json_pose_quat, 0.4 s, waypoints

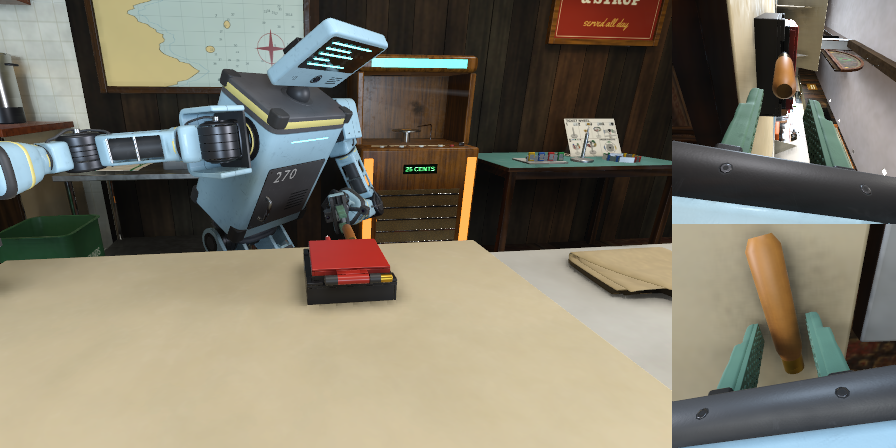R -47 -765 21, 0 0 -100, -59 -81 0, 39. L 350 -80 47, 67 -74 0, -14 -13 98, 38. Base. Camera 901 -883 373, -55 77 -32, 81 59 0
{"right": {"position": [-0.047, -0.765, 0.021], "rotation": [0.002, 0.951, -0.308, 0.001], "gripper": 0.039}, "left": {"position": [0.350, -0.080, 0.047], "rotation": [0.633, 0.680, 0.193, 0.316], "gripper": 0.038}, "base": [0.000, 0.000, 0.000]}

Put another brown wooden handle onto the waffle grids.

{"right": {"position": [-0.046, -0.766, 0.014]}, "left": {"position": [0.350, -0.080, 0.046]}}
